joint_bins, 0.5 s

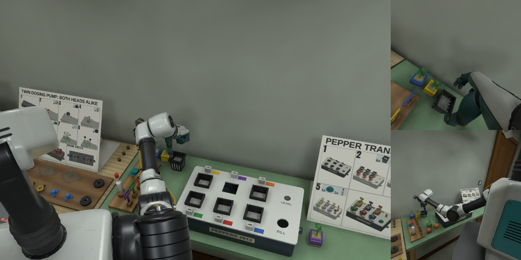R joints 44 -5 61 -23 -73 32, 657 -235 109, 0 0 -100, 88 -48 0, 71, tips 15 4 124, 24 89 126, 7 90 126, -10 40 66, -21 39 60. Torso joints 424. Base. Camera -351 -224 997, 78 -7 -63, -14 -99 -6

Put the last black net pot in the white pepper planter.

124 129 121 128 138 132 189 128 128 128 128 128 128 128 128 128 128 128 128 128 128 128 128 128 128 128
